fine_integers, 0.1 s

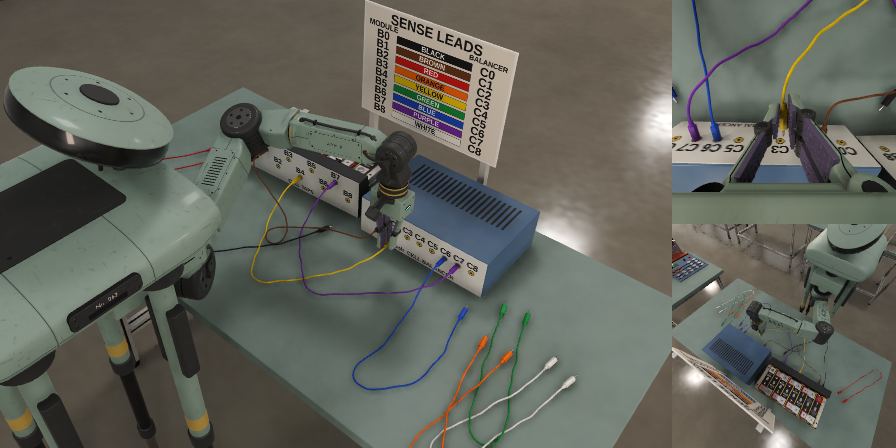R 645 -209 99, -1 0 -100, -3 100 0, 10. Base. Camera -273 -847 1138, 56 49 -67, 66 -75 0
64459,-20924,9873,459,-31289,-31,1012,0,0,0

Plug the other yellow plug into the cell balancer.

66273,-24293,8399,461,-31398,54,0,-12,-6,-3
